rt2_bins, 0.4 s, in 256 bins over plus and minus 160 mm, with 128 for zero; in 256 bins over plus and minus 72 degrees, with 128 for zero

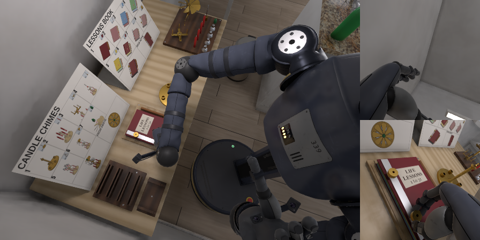R 460 -167 54, 0 0 -100, 3 -100 0, 14, tips 13 32 124, 23 61 125, 7 59 125, -10 43 56, -22 42 51. L 319 84 619, 16 -70 70, -3 -71 -70, 96, tips 15 12 123, 21 -106 124, 4 -106 125, -13 -107 122, -28 -104 102. Camera 462 65 898, -12 -35 -93, -98 20 6

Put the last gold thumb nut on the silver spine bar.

0 128 128 128 128 128 179 196 126 118 130 129 134 129 128 135 129 128 128 128 128 128 128 128 128 128 128 128 128 0 128 128 128 128 128 128 128 128 128 128 128 128 128 128 128
